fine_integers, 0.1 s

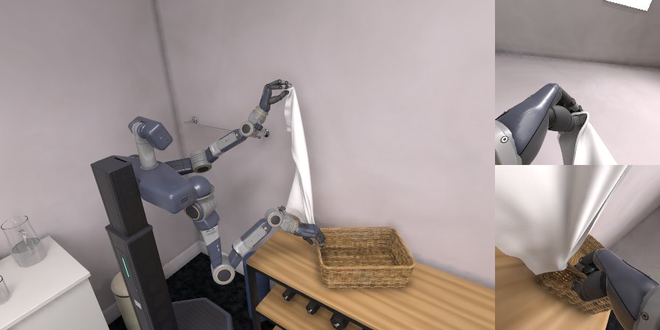R 413 -537 107, 20 -27 -94, 55 -76 34, 2, tips 16 40 122, 24 57 124, 4 58 123, -12 58 123, -27 62 109. L 509 -358 751, 67 -70 26, 17 -19 -97, 0, tips 14 -39 125, 21 -51 126, 3 -51 126, -12 -47 122, -28 -49 110. Camera -544 -1021 999, 68 60 -42, 63 -78 -8
41297,-53700,10707,26745,8601,1601,237,1635,3977,12232,2427,5664,12395,430,5763,12344,-1236,5785,12265,-2692,6176,10882,50912,-35826,75106,-6124,15036,-19636,0,1441,-3884,12527,2142,-5056,12571,296,-5080,12565,-1219,-4701,12185,-2773,-4884,10967

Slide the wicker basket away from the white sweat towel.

41277,-53720,10494,26732,8628,1569,0,1641,6091,11280,2009,3901,11504,422,5171,12105,-1209,5508,12164,-2701,6171,10880,50925,-35788,75140,-6107,15009,-19640,0,1936,-7350,10837,1886,-3073,11689,458,-4134,12024,-1219,-4695,12186,-2750,-4970,10964
